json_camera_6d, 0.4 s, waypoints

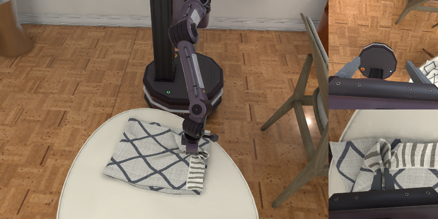R 120 181 1318, 5 57 82, -12 82 -57, 6. L 465 -606 1429, 3 70 72, -11 72 -69, 110. Camera 1489, -3 -70 -71
{"right": {"position": [0.120, 0.181, 1.318], "rotation": [0.991, 0.070, -0.110, -0.121, 0.816, -0.566], "gripper": 0.006}, "left": {"position": [0.465, -0.606, 1.429], "rotation": [0.994, 0.055, -0.098, -0.108, 0.715, -0.690], "gripper": 0.110}}

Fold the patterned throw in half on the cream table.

{"right": {"position": [0.122, 0.179, 1.317], "rotation": [0.991, 0.075, -0.114, -0.126, 0.819, -0.559], "gripper": 0.000}, "left": {"position": [0.464, -0.607, 1.429], "rotation": [0.994, 0.054, -0.099, -0.108, 0.714, -0.691], "gripper": 0.110}}
